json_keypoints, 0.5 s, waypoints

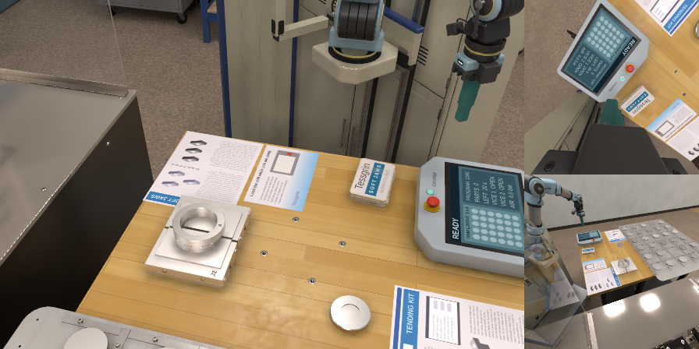R 608 -217 238, 0 0 -100, -22 -97 0, 0. Camera 1144 -999 847, -64 37 -67, 51 86 -1
{"arm": {"points": [608.0, -217.6, 358.0, 609.8, -207.3, 238.0, 605.3, -226.8, 237.9]}}

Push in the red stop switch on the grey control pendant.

{"arm": {"points": [642.5, -289.6, 265.8, 645.9, -279.0, 145.9, 639.3, -299.4, 145.8]}}
